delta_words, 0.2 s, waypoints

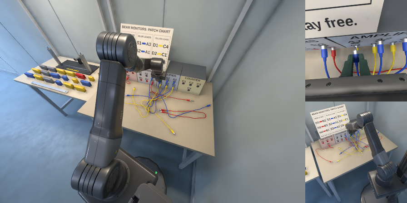R 59 572 705, 13 91 39, 95 0 -32, 12. Base. Head -57 50. Camera 1531, 0 77 64, 100 0 0

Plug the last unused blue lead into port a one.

R right 0 close 12 B500500500
